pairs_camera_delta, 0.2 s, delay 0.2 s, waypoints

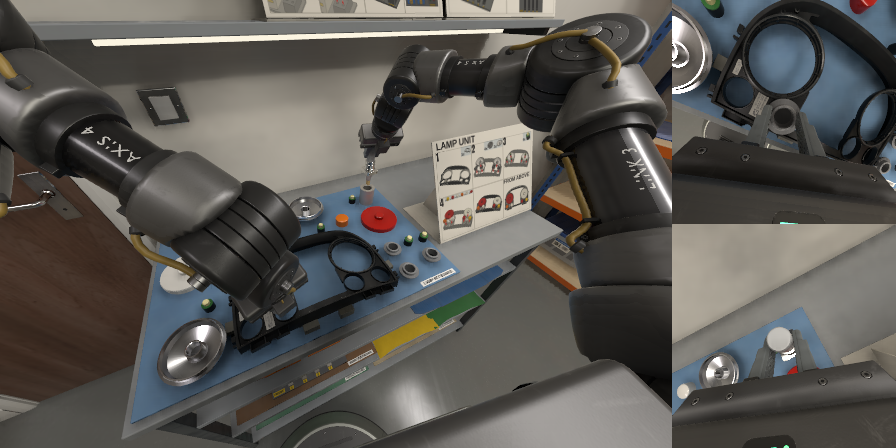R 112 -224 709, -10 20 98, 99 -10 12, 25. L -114 151 452, -10 48 87, 77 -52 37, 34. Base. Head -14 43. Camera 518, 0 -73 -68

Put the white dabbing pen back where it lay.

R: position x=+0 y=+29 z=+27 rotation rx=-0.5 ry=+0.2 rz=-0.4 grip=-25 | L: position x=+2 y=+10 z=+7 grip=-34 | base forward=+0 left=+0 turn_left=+0.0 | head pan=-0.4 tilt=-1.0
